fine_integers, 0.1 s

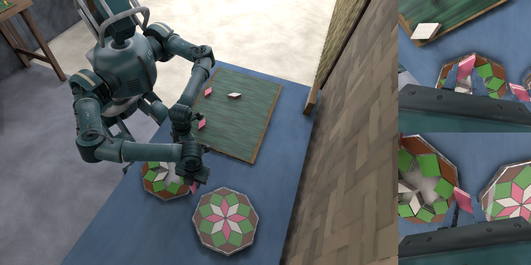R 568 -242 77, 0 0 -100, 97 25 0, 28. L 443 -135 77, 0 0 -100, 89 -46 0, 28. Base. Camera 806 -540 902, -35 49 -80, 82 57 0
56819,-24166,7686,19275,24805,59,2781,44327,-13451,7680,26809,16346,-21,2777,0,0,0

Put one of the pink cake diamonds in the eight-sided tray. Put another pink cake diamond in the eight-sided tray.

56808,-24117,7721,19266,24797,25,2200,44293,-13432,7735,26790,16342,-33,2197,-275,-2188,-899
